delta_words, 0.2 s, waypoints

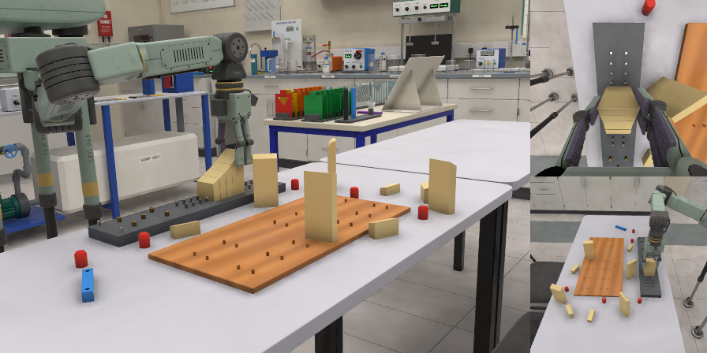R -83 227 1239, 0 100 -1, 76 0 -65, 53. Base. Camera 1081, -1 22 98, 100 4 0

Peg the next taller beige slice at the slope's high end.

R tipaway 0 open 14
